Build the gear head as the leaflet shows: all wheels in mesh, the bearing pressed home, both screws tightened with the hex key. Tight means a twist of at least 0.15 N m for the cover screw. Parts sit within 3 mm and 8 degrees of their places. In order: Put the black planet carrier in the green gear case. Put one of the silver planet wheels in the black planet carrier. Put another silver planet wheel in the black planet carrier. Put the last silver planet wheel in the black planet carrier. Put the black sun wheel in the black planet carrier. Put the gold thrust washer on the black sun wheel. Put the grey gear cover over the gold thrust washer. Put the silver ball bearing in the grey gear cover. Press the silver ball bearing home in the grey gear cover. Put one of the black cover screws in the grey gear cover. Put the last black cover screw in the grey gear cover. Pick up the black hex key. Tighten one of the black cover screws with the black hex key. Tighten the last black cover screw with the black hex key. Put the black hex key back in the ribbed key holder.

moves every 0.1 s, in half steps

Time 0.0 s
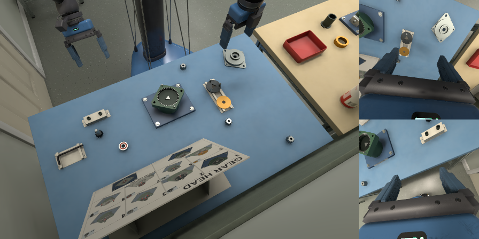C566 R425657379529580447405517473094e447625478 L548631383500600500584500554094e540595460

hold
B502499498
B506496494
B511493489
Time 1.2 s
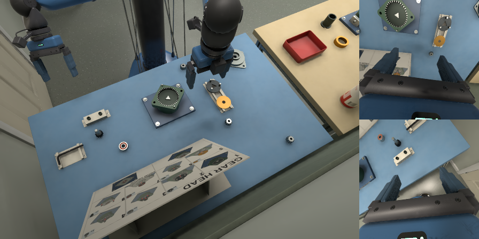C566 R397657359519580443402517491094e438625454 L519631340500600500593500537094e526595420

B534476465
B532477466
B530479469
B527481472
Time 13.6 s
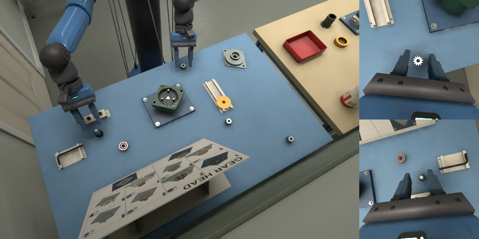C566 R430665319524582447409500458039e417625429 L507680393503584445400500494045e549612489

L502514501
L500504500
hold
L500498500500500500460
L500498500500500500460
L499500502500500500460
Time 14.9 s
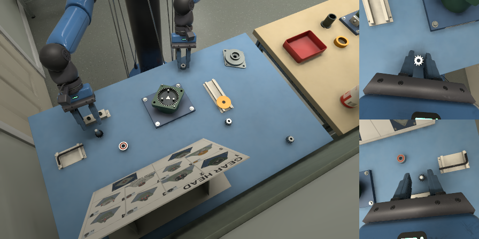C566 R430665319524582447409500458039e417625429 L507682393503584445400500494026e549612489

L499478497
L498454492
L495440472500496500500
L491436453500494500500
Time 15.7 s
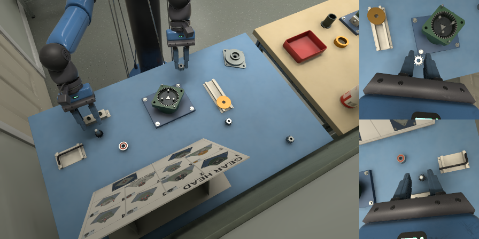C566 R430665319524581447409500458039e417625429 L504661375506584446401499488026e537620478

L483484408500492500500
L481492407500492500500
L483496408498492499500
L484500414498494499500
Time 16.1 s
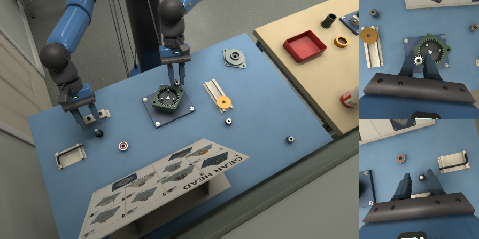C566 R430665319524582447409500458039e417625429 L500659355510584447402500481026e526625458

L488506436500496500500
L492512458500496500500
L496508481
L499502497
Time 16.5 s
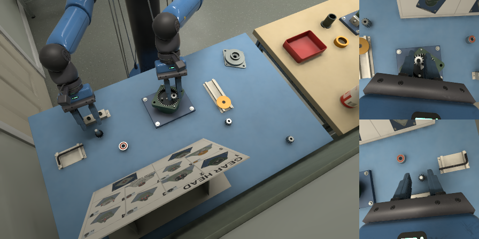C566 R430665319524582448409500458039e417625429 L498661344512584447402500479026e522625448

hold
hold
L499502502
L497506501
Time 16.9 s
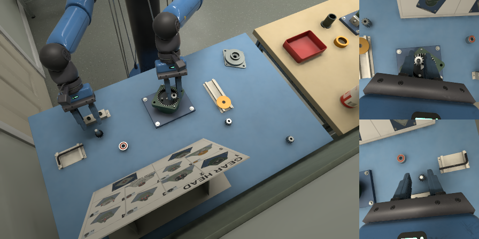C566 R430665319524582447409500458039e417625429 L498661345512584447402500479026e522625448

L497508501
L500508500
L502510501
L502510501
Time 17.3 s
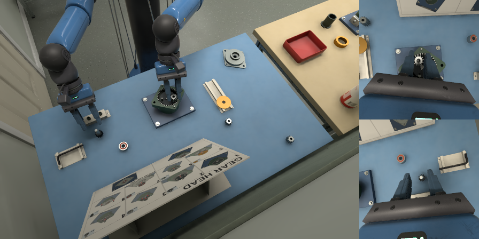C566 R430665319524582447409500458039e417625429 L498663345512584447402500479026e522625449

L500512500
L500512500
hold
L499500502499500502500
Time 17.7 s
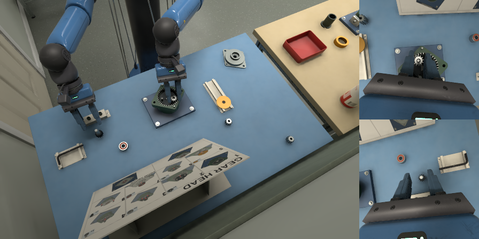C566 R430665319524582447409500458039e417625429 L498665345512584447402500479026e522625449

hold
hold
L500504500
L500508500500500500510
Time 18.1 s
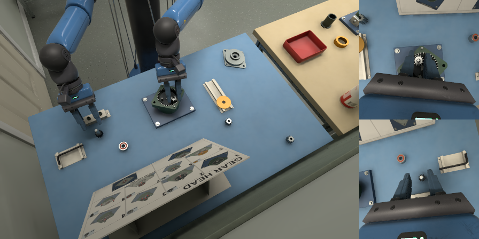C566 R430665319524582447409500458039e417625429 L498666345511584446402499479026e522625449

L500504500500500500506
hold
hold
hold
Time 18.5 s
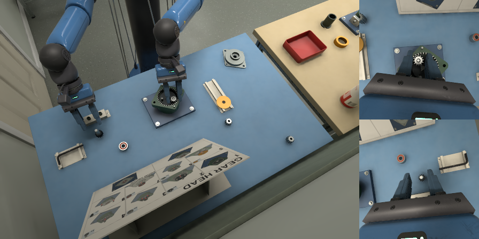C566 R430665319524582447409500458039e417625429 L498666345511584446402499479032e522625449

hold
L503496499
L508480498500498500500
L521464495500494500513
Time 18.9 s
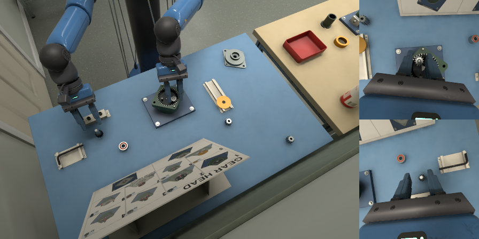C566 R430665319524582447409500458039e417625429 L499663344512584446403499478032e522625449

L553472486498486499500
L586490477498478499500
R500500500 L603500474498472499500
L607502474498470499500
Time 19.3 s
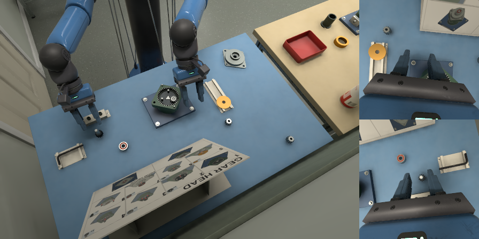C566 R430665319524581447409500458039e417625429 L518661339521583449408499461045e522625447

L607508474497470498500
L606518473497470498500
L600530474497470498500
L593540477498472496500
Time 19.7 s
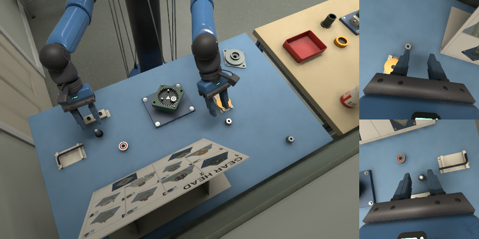C566 R430665319524581447409500458039e417625429 L541666334533582453419499442045e522625442

L576540482499476497500
L554532488498482499500
L528518495498490499500
hold
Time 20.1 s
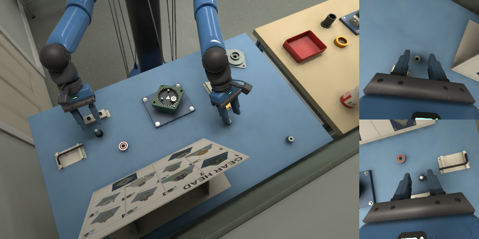C566 R430665319524582448409500458039e417625429 L551672331539581457426500433045e523624437

L500498500
hold
L500500500500502500500
L501508498500510500500
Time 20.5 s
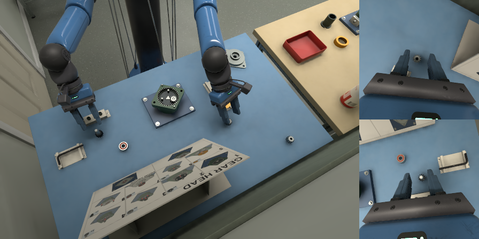C566 R430665319524582447409500458039e417625429 L550672331538581456424500434045e523624437

L502514497500520500500
L503520495500530500500
L502522497500534500500
L501522498500528500500
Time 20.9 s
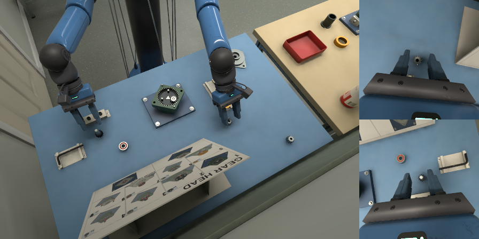C566 R430665319524582447409500458039e417625429 L551677330528581449412500452045e524625439

L499522497500520500500
L499522497
L500520500500504500500
L500512500
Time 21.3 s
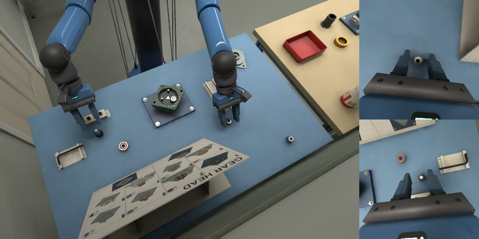C566 R430665319524582447409500458039e417625429 L551681330524581447409500459045e524625439

hold
hold
L500498500500500500460
L500498500500500500460
L500500500500500500460
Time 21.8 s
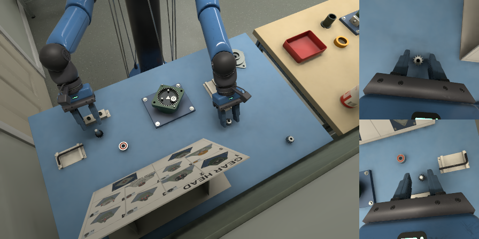C566 R430665319524582447409500458039e417625429 L551681330524581447409500459043e524625439

L500500500
L500500500500500500465
hold
hold
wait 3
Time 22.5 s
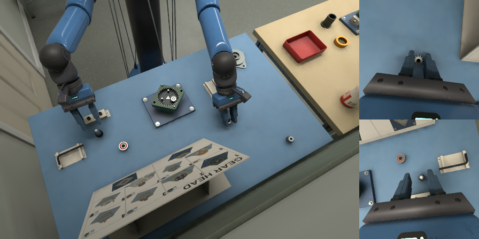C566 R430665319524582447409500458039e417625429 L551682330524581447409500459026e524625439

L496476502
L489452505
L472438512500504500500
L453432519500508500500
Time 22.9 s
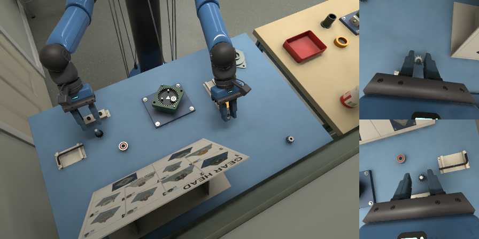C566 R430665319524582448409500458039e417625429 L547671332523581447408500461026e524625442

L440430524500508500500
L433432527500508500500
L426442530500510500500
L418456531500510500500
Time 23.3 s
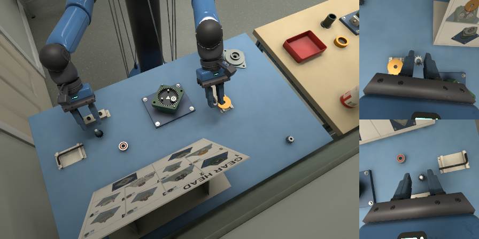C566 R430665319524582447409500458039e417625429 L531657338520581445406500467026e522625448

L410474535502510501500
L408490539502510501500
L406500538500510500500
L405508539500508500500
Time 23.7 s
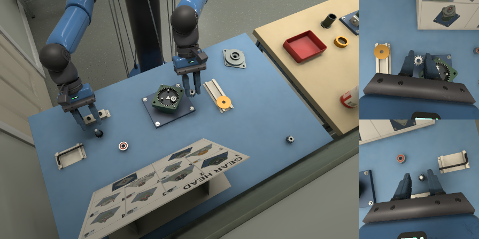C566 R430665319524582447409500458039e417625429 L511655346516581444404501474026e523625454

L406512538502508501500
L413518535502510501500
L433522527
L457524517499504502500
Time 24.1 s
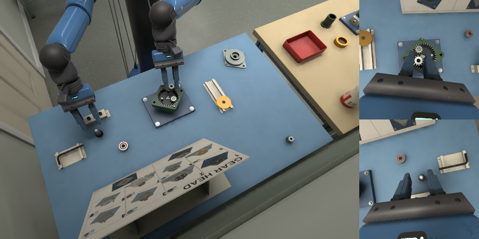C566 R430665319524582447409500458039e417625429 L495659353513581443402500478026e525625455

L480516508
hold
L499500502
hold
hold
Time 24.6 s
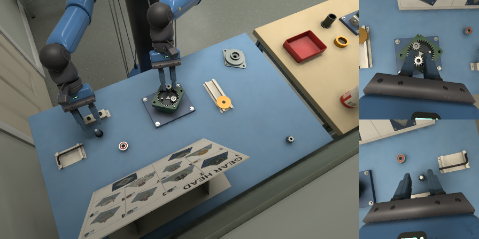C566 R430665319524582447409500458039e417625429 L493661354512581443402500479026e526625456

L500502500500504500500
L500506500500506500500
L499508502
L499508502
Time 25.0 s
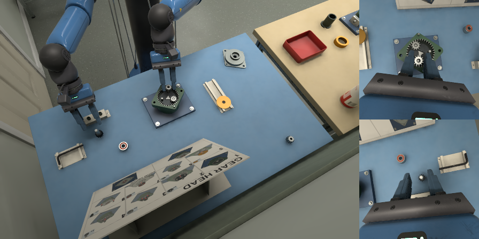C566 R430665319524582447409500458039e417625429 L493662354510581443402500482026e526625456

L500510500
L500510500
L500510500
L500510500
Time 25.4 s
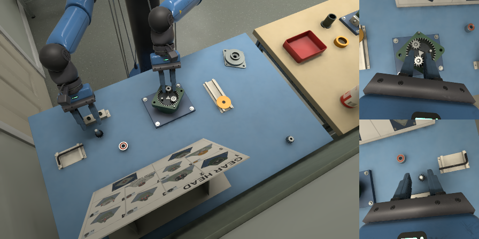C566 R430665319524582447409500458039e417625429 L493664354511581443402500482026e526625457

L502506501
L502502501
hold
hold
L500504500
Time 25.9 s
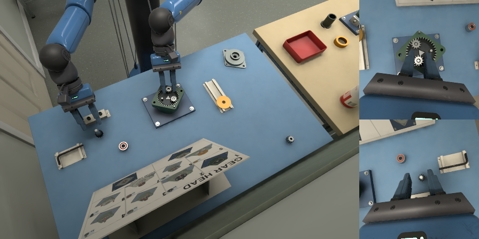C566 R430665319524582447409500458039e417625429 L493665354510581443402500482026e526625457

L500508500501500498510
L500506500500500500506
hold
hold
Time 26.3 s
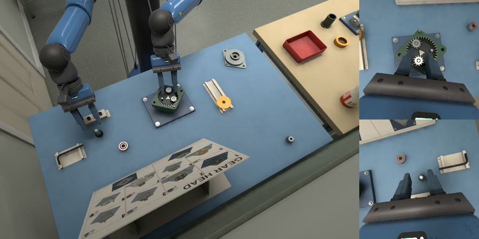C566 R430665319524582447409500458039e417625429 L493666354511581443402500482036e526625457

hold
hold
L500496500
L506478499
